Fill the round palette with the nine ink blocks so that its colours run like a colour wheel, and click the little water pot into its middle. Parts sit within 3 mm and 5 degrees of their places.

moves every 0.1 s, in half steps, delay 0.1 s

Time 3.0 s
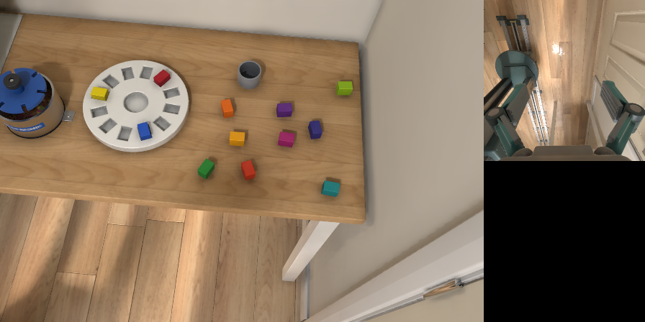C564 R466629229500600500600500493096e445581218

hold
B503500500
B512500500
B524500500
B536500500
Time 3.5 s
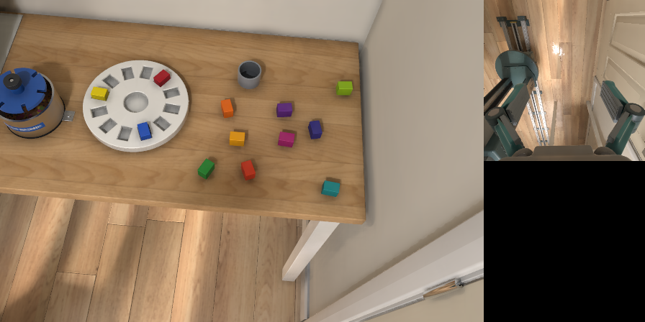C564 R466629234500600500600500493096e445580223

B546499501
B554499501
B560500501
B564500500
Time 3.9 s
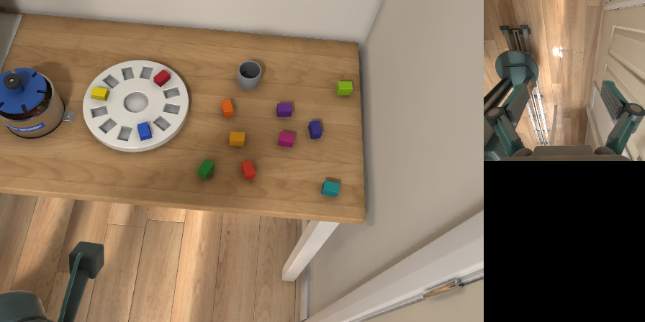C564 R468629257500600500600500493096e447581245

B565499500
B565499501
B562500501
B557500501
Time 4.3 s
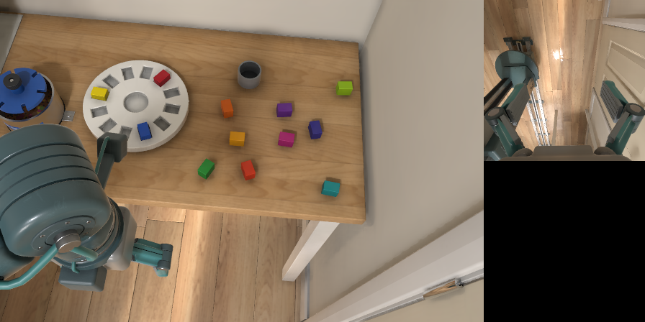C564 R470629285500600500600500493096e449580274

B550499500
B539499500
hold
hold
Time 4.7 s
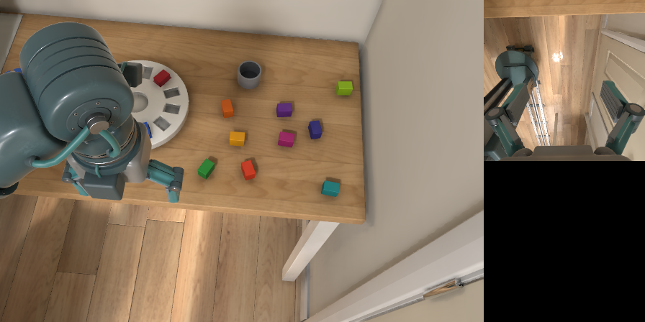C564 R471630303500600499600500493096e450580290

hold
hold
hold
hold
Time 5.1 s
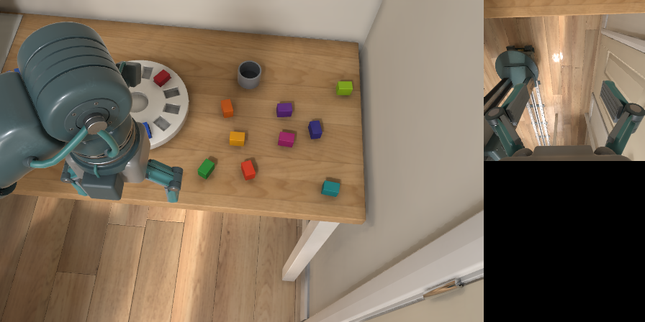C564 R471629301500600500600500493096e450581289

hold
hold
R512506510500506500460
R523514522500514500460
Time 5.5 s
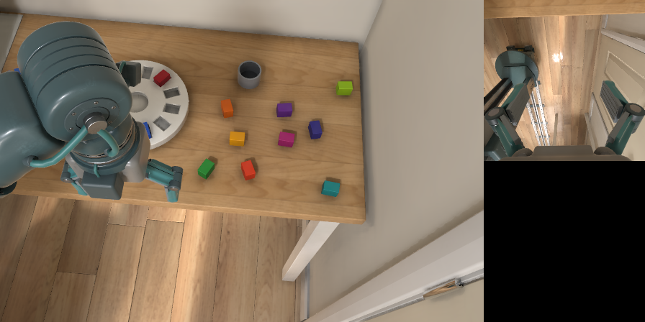C564 R471629301500600500600500493095e451581290

R539524537500524500460
R550532549500532500460
R561542559500540500500
R568552565500544500500
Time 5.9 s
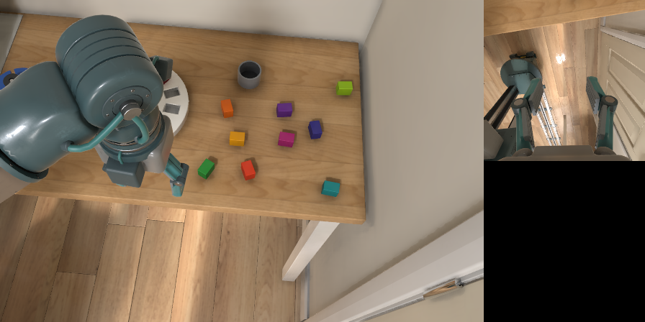C564 R479634308500600500597500476048e458584296

R569558568500548500500
R569564568500548500500
R568568565501548498500
R566572563501548498500
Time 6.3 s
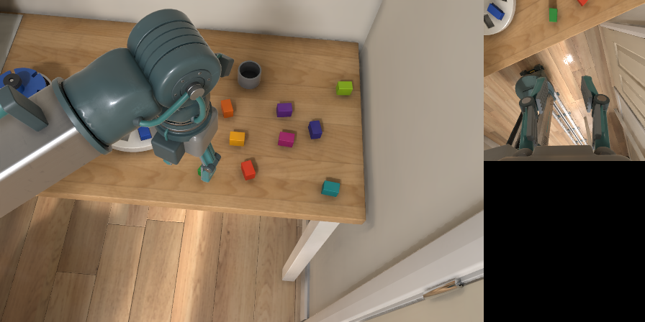C564 R490645320500600500587500450048e470593307

R563576559501548498500
R559578558500548500500
R554584555500548500500
R552588550502550501500
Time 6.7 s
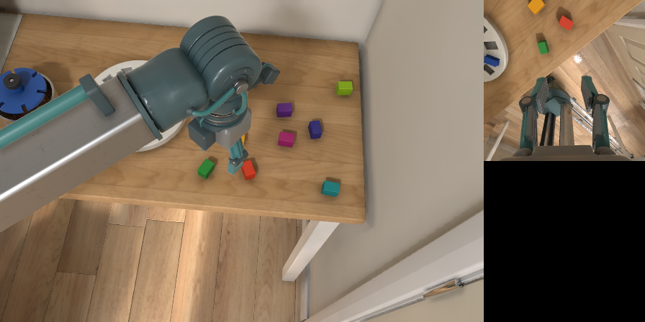C564 R501658329500600499569500428048e480604317

R547594544503550499500
R543596538501548498500
R534594532501544498500
R526586525500540500500
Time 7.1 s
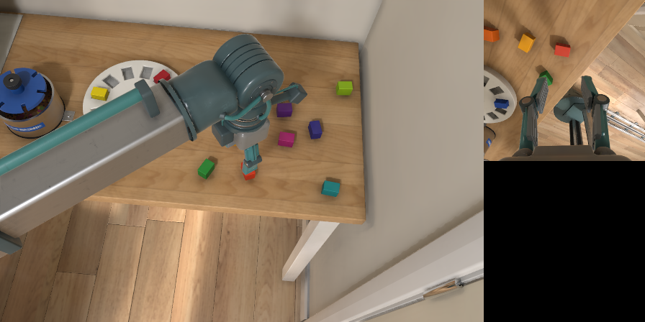C564 R508674336500600500546500411048e487618323

R516570515500532500500
R510554509500522500500
R503532505500512500500
hold
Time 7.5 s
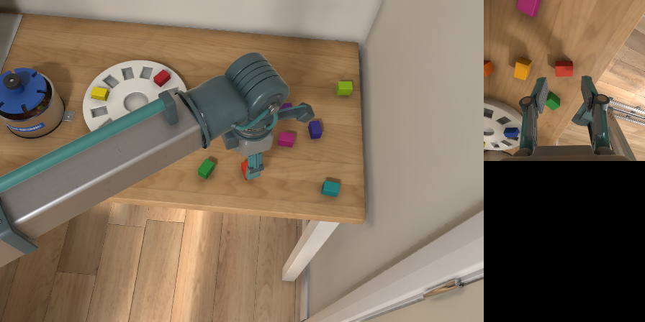C564 R510684338500600500532500405048e490627325

R500504500
hold
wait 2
R504524501501502498500
R506546502
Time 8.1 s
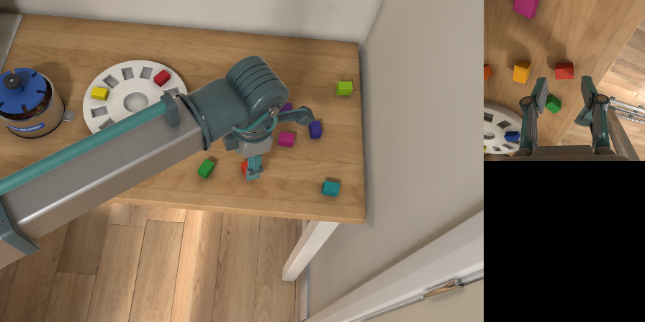C564 R510684339500600500532500405048e490627325

R504548501
R504534501
R500516500
hold
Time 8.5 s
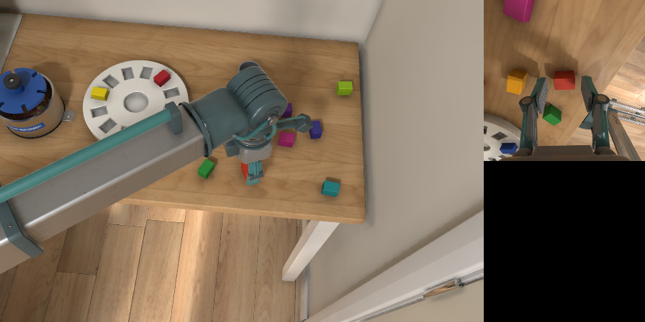C564 R511691339500600500531500405048e490634325

hold
R500500500500500500472
hold
hold
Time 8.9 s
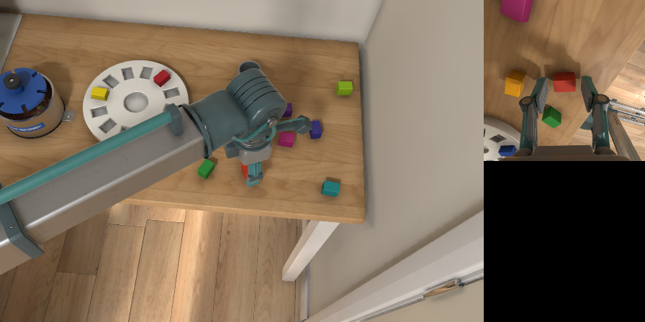C564 R511692339501600500531500405046e490634325

hold
hold
hold
R497490503
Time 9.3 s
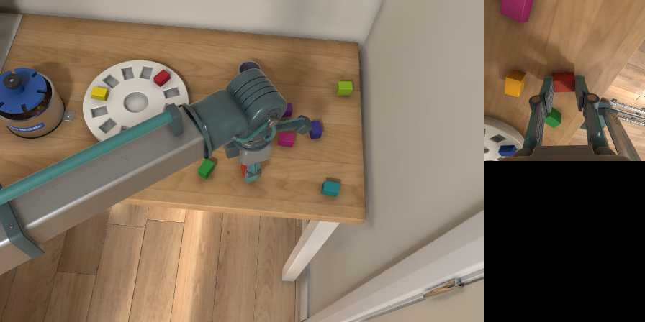C564 R511692339500600500531500405029e490634325

R494474506500504500500
R481458519500508500500
R463448537500514500500
R444448558500518500500
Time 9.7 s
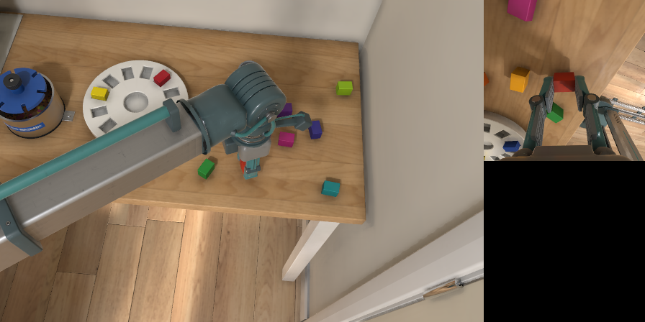C564 R509687340500600500528500404029e488629327

R426452576500520500500
R416462587500522500500
R410472594502524501500
R407480597502524501500
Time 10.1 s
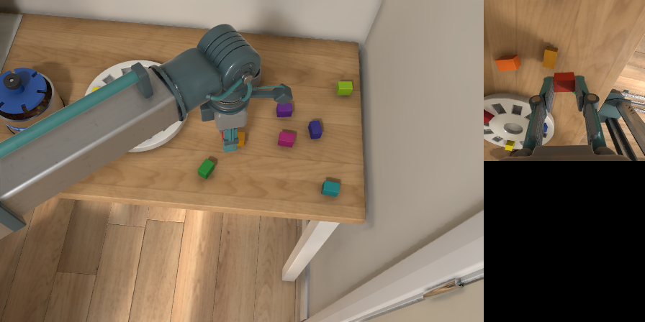C564 R497680353501600500517500401029e476623339

R407486597502524501500
R405494596499524502500
R407500597499524502500
R407504597500526500500
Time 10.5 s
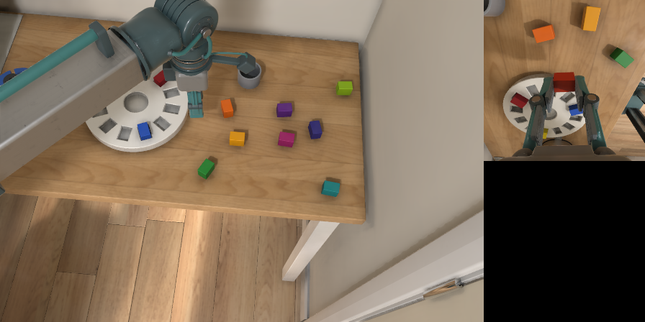C564 R482678369501600500502500400029e462621354

R407508597500526500500
R411514592502524501500
R418518583502520501500
R432522569502518501500
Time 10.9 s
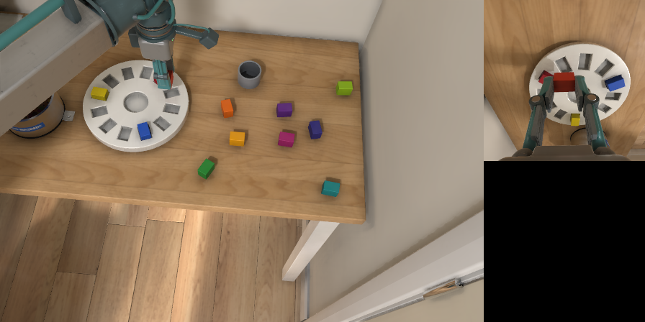C564 R468679384501600500489500401029e452622365

R450522552500514500500
R468520534
hold
hold
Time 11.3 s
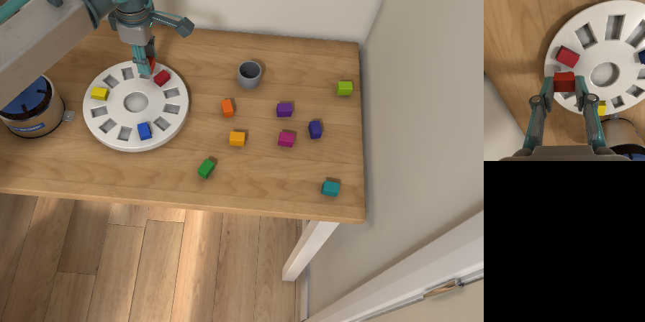C564 R459682394501600500481500402029e444626373

hold
hold
R498502499
R498504499
R496508501
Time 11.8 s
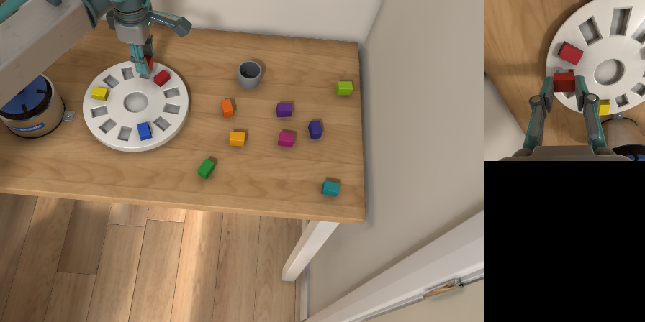C564 R458683394501600500480500402029e443626374

R496510501
R494510500
R494508500
R496510501
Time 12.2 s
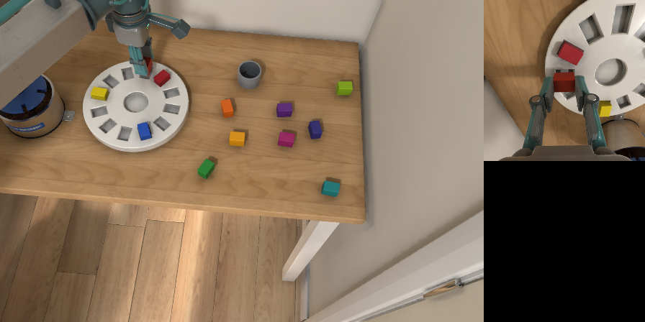C564 R457685394501600500481500402029e443628374

R497510501
R500512500
R500512500
R500514500
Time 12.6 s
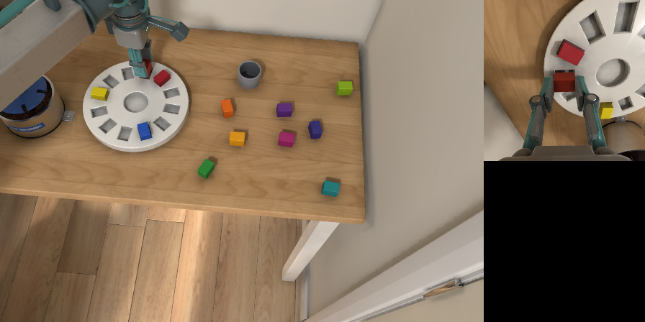C564 R457687395501600500481500402029e442630374

R500514500
R500514500
R498514499
R498512499
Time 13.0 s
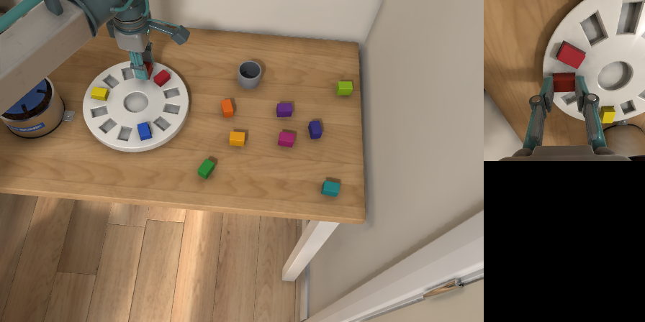C564 R457689394501600500481500402029e442632374

hold
hold
hold
R499502502500500500519
hold
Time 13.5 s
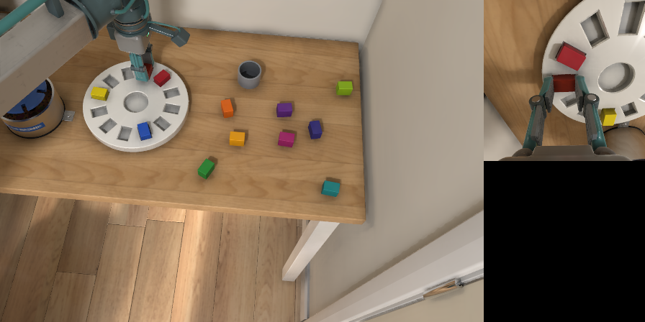C564 R457690394501600500481500402029e442632374

hold
R500500500
hold
hold
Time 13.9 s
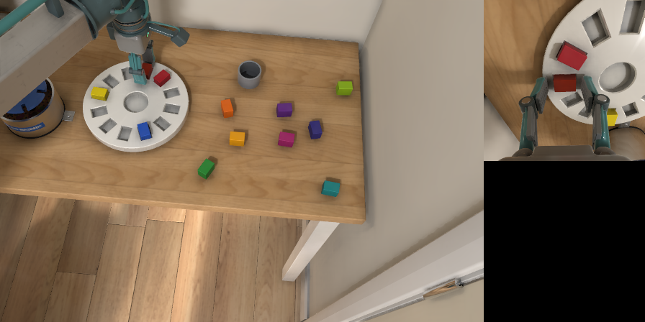C564 R457690395501600500481500402048e442632374

R501490498
R503474499
R515460492499496502500
R539456483499488502500
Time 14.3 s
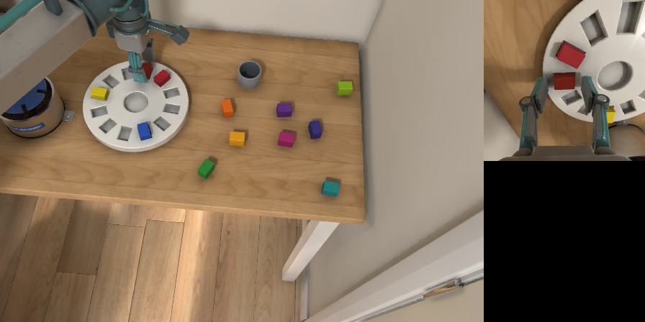C564 R457687394501600500481500402048e442629374

R566460470502480501500
R588468458502474501500
R601480452500470500500
R608490448500470500500
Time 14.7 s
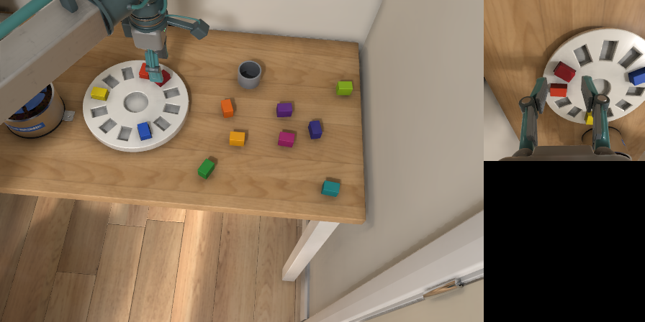C564 R470681388500600500494500400048e454624369

R610498448500470500500
R610504448500470500500
R605510451500470500500
R596518454500472500500
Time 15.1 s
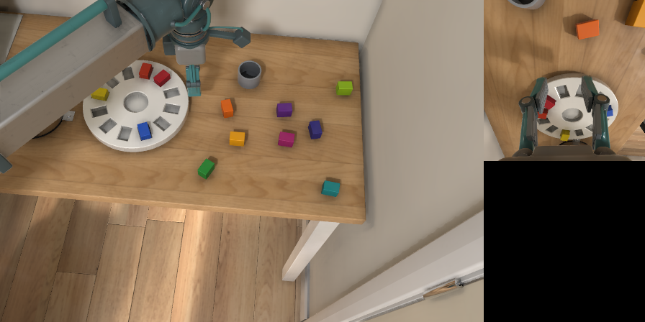C564 R488681379500600500512501401048e471625361

R576524463500478500500
R556526474498482499500
R534522483498488499500
R518514491
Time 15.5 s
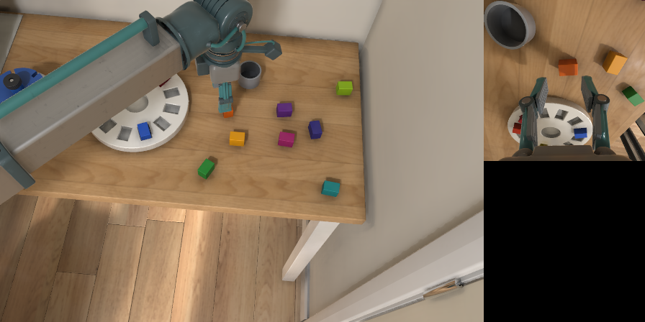C564 R499685374499600500523500403048e480627358

hold
hold
hold
R502518501
R503536503
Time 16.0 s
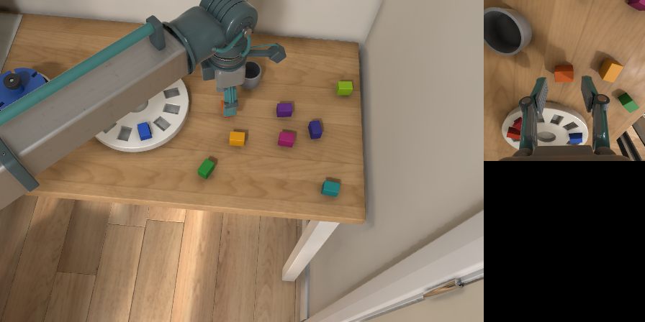C564 R500686374500600500525500403048e482629357

R503538503
R502528501
R500512500501500498500
hold
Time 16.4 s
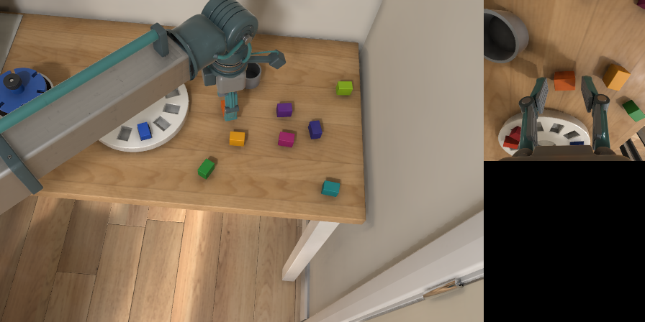C564 R500692374500600500524500403048e482634357

hold
R500500500500500500472
hold
hold
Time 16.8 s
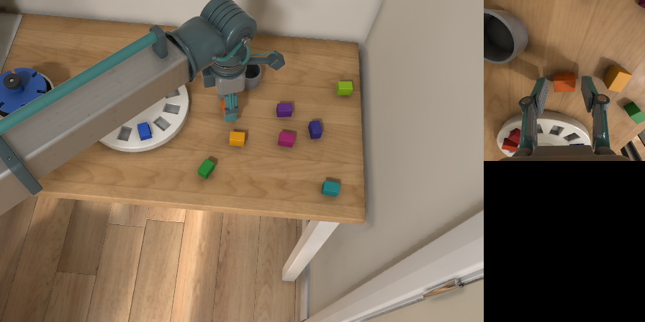C564 R500692374500600500525500403048e482634357

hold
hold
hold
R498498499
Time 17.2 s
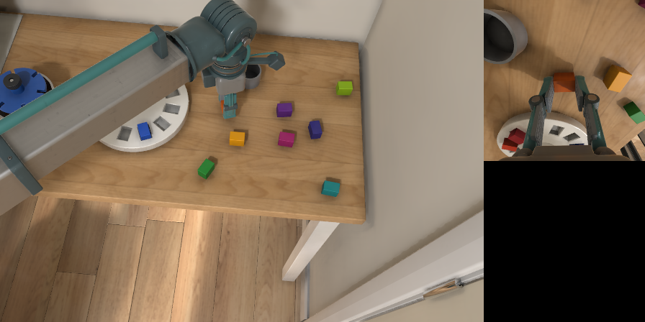C564 R500692374500600500525500403029e482634357

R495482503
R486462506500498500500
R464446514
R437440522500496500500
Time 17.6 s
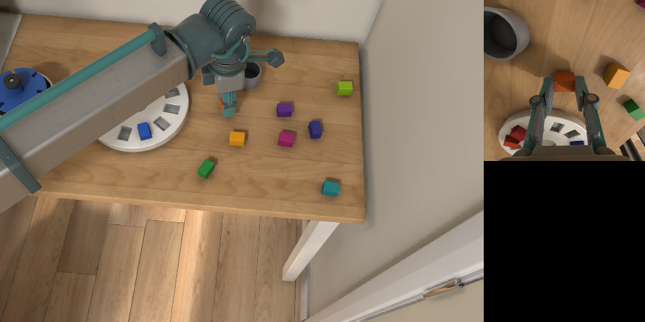C564 R499688374500600500525500403029e480630358

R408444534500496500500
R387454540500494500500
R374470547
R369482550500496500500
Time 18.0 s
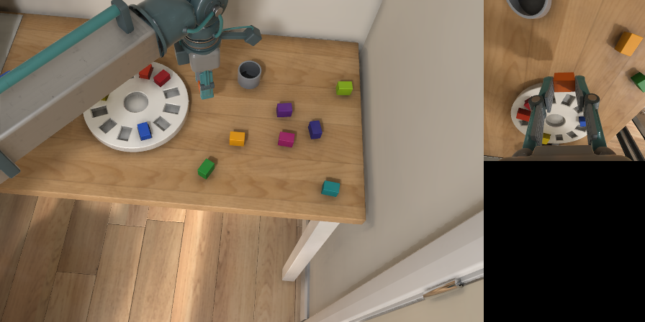C564 R484679380500600500528500404029e464622363

R367494551499494502500
R368504549
R378514544501494503500
R391520540
